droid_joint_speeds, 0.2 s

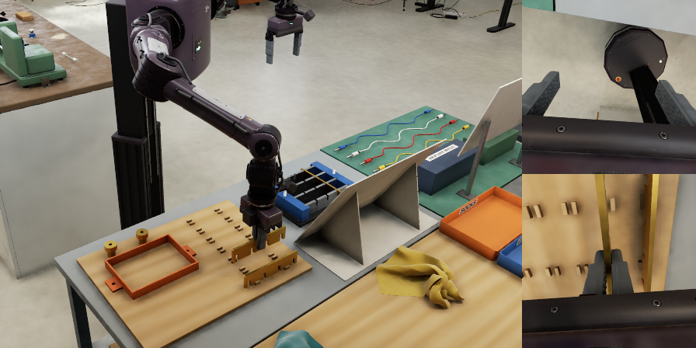R joints 96 66 -122 73 -65 10 -135, 472 -511 81, 0 0 -100, 80 -59 0, 6. L joints 142 22 -111 114 -70 43 150, 385 48 379, 0 1 -100, -51 -86 -1, 110. Torso joints 841. Base. Camera 722 -1591 962, -20 83 -52, 97 26 5

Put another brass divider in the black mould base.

[0.06, 0.03, 0.02, 0.04, -0.08, -0.02, -0.01, 1.00, 0.00, 0.00, 0.00, 0.00, 0.00, 0.00, 0.00, 0.00, 0.000, 0.000, 0.000, 0.00]
